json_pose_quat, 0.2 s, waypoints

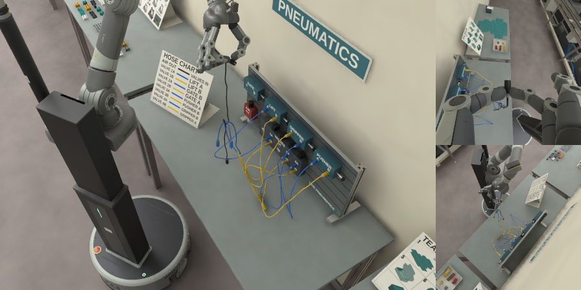R 168 -532 763, -49 -50 -71, -80 58 15, 5, tips 0 -17 159, 30 95 177, 0 12 162, -30 94 177. Base. Camera -719 -960 1515, 57 31 -76, 46 -89 -2
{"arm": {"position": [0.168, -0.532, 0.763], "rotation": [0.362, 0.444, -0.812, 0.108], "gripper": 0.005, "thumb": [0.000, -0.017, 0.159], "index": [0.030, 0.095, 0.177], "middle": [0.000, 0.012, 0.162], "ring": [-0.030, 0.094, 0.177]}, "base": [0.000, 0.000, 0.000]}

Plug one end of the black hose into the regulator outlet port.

{"arm": {"position": [0.167, -0.532, 0.763], "rotation": [0.363, 0.445, -0.811, 0.109], "gripper": 0.000, "thumb": [0.000, 0.006, 0.141], "middle": [0.000, -0.022, 0.136], "ring": [-0.030, 0.095, 0.176]}, "base": [0.000, 0.000, 0.001]}
